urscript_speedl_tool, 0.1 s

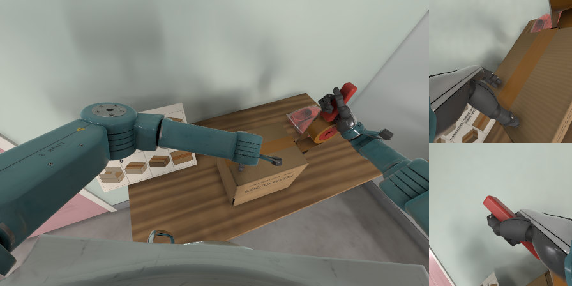R 321 373 424, -96 -26 -1, 7 -29 95, 0, tips 60 71 93, 21 36 77, 5 37 65. L 89 524 330, 0 100 1, -4 1 -100, 88, tips 15 5 125, 21 -99 125, 4 -98 126. Base. Head 4 54. Camera 1553, 0 81 59, 100 0 0

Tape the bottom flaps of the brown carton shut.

speedl(in_tool([-0.009, -0.008, 0.044, 0.09, 0.04, -0.02]), a=5) # right
rq_move(254) # right
set_thumb([0.000, 0.000, 0.000]) # right
set_index([0.000, 0.000, 0.000]) # right
set_middle([0.000, 0.000, 0.000]) # right
speedl(in_tool([0.001, -0.001, 0.017, -0.05, 0.00, -0.04]), a=5) # left
rq_move(22) # left
set_thumb([0.000, 0.000, 0.000]) # left
set_index([0.000, 0.000, 0.000]) # left
set_middle([0.000, 0.000, 0.000]) # left
set_base([0.000, 0.000, 0.00])
set_head([0.00, 0.00])
